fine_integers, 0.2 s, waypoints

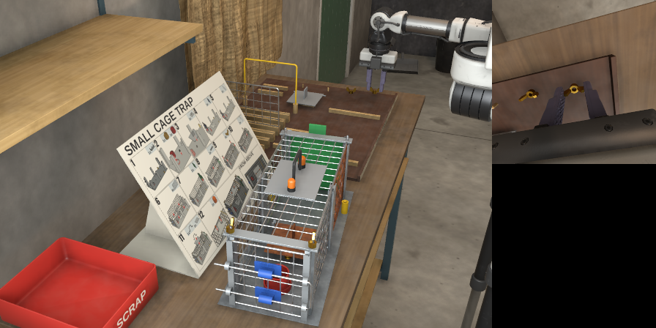R 547 -432 43, 0 0 -100, -100 0 0, 31. Base. Camera 258 1240 732, 36 -78 -51, -91 -40 -2
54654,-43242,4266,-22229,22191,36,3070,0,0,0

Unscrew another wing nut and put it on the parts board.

54622,-43146,3866,-22243,22173,15,0,-1,1,-1
